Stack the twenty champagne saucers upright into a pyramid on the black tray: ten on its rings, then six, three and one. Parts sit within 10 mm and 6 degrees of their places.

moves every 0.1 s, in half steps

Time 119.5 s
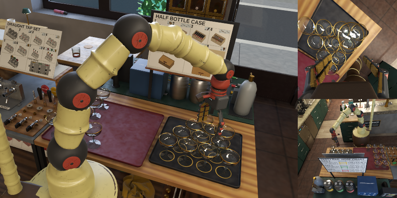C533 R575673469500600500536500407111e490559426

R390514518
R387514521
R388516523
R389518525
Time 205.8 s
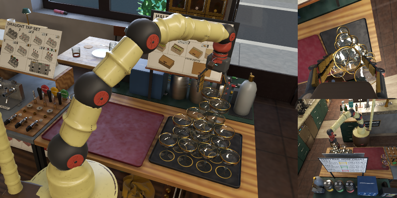C533 R583651506499600499584500445100e499567444

R490460502500502500510
R472454509500504500500
R450462516500504500500
R431470523500504500500
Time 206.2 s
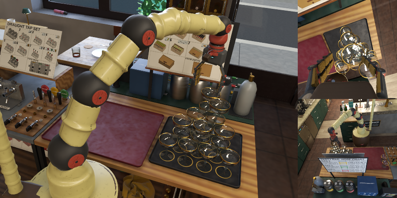C533 R576643508500600499582500443104e495564443

R420474527500506500500
R410486528500506500500
R405494531500506500500
R402502531500506503500
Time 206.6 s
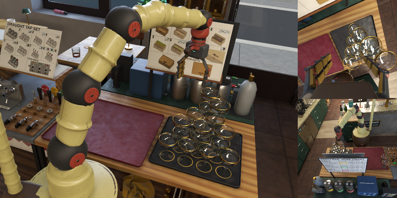C533 R557641515500600499579499439110e484559442

R399508532500508503500
R399518532501508501500
R398524533501506501500
R396530532501506501500
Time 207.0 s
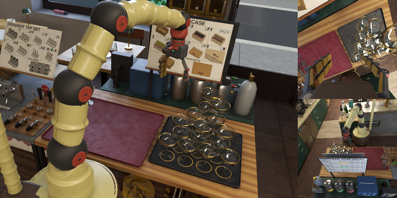C533 R536646522500600499576500435110e474555441

R396534534500506500500
R396536534500506500500
R396538534500508503500
R398538533500508503500
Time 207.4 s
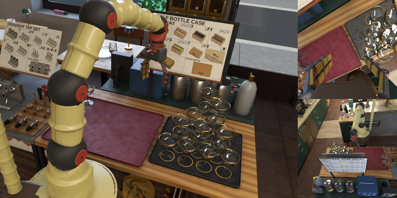C533 R514654530500600499572499431110e466554442

R399538532501506501500
R399538532501506501500
R399540532501506501500
R401542533501506501500
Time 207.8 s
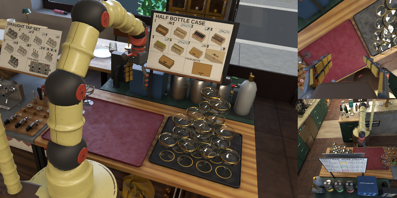C533 R493663536501600498569498427110e460555445

R402542534503506503500
R401540533503506503500
R401542533501508501500
R401542533501508501500
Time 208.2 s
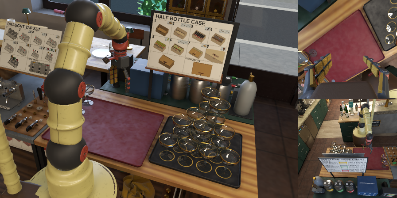C533 R474672543501600499565499424110e454557450

R402540534501506501500
R403540533501506501500
R405540531500506503500
R405540531502506504500
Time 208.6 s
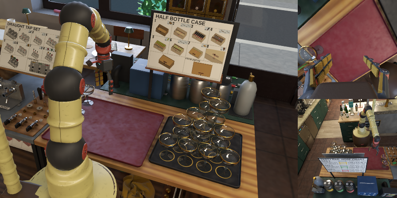C533 R453681550501600498561498421110e447562458

R406540533503506503500
R409540533501506501500
R410538531501506501500
R413536531501506501500
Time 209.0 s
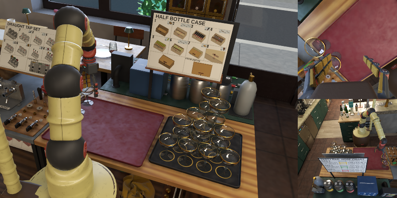C533 R433690557501600498557498418110e439568467

R416534528503506503500
R423530527503506503500
R431528523
R444522519501504501500
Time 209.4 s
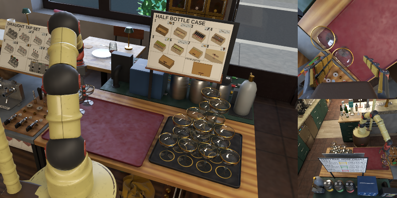C533 R414698564501600499554498416110e431574474

R457518514501504501500
R478508506
hold
R503496497
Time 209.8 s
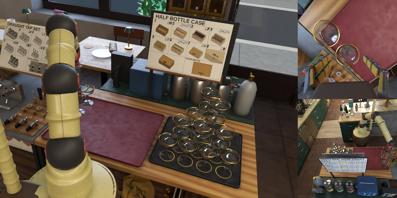C533 R409701565501600499552499415110e428577476

hold
hold
hold
R503496497
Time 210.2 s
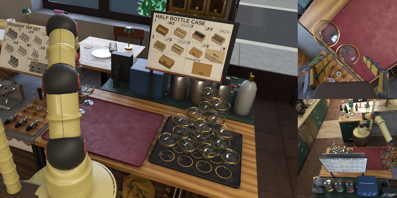C533 R409701565500600499553499415110e428577476

R506496497
hold
hold
hold
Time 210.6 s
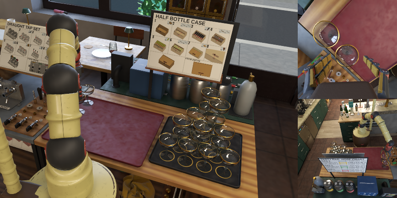C533 R410701565500600499553499415110e428577476

R504512498
R507526501500500500490
R507530501
R503518500501500501479
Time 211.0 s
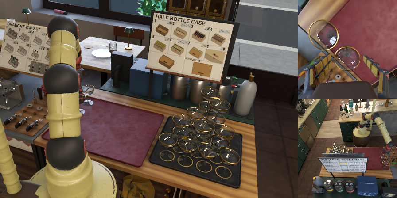C533 R411705566500600499553499415110e428579479

R503508497
R501500496
hold
R500498497500500500480
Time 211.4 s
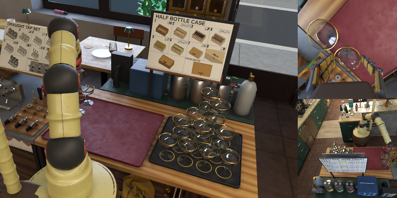C533 R411707566500600499553499415092e428580479

R501498499
hold
hold
hold
hold
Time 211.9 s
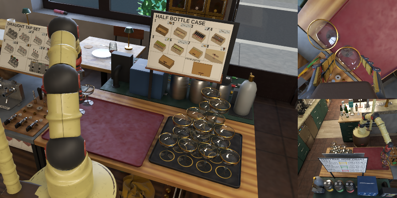C533 R411707566500600499553499415089e428580479

R512480487
R525462474
R543444463
R557438457500502500500
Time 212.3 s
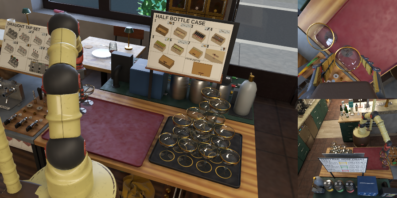C533 R414703563500600499553500415089e431574473

R569440455
R578444455499502499500
R586448455499502499500
R592448455499504499500
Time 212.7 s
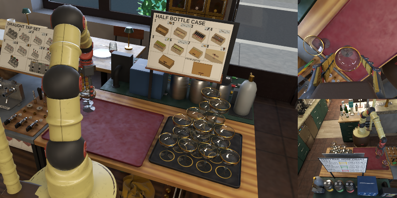C533 R431690553500600500551500414089e439565462

R595448452
R596448450499502499500
R597450452499502499500
R597450452499504499500
